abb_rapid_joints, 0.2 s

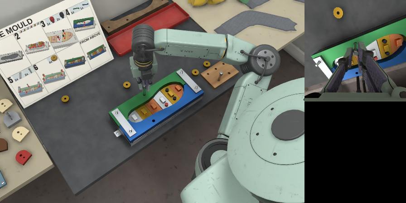R joints 67 111 -72 115 -64 96 75, 630 -34 123, 1 -1 -100, -38 -92 0, 11. Torso joints 580. Base. Camera 143 312 1038, 39 -31 -87, -60 -80 2
MoveAbsJ [67.4,110.7,-72.5,114.9,-64.4,96.2,74.5], vmax, fine, tool0;
g_MoveTo 11.2;
Set_torso [579.6];
Set_base [0.0,0.0,0.0];

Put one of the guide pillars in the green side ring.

MoveAbsJ [67.4,110.5,-72.7,115.2,-64.6,95.9,74.6], vmax, fine, tool0;
g_MoveTo 0.0;
Set_base [0.0,-0.3,0.0];
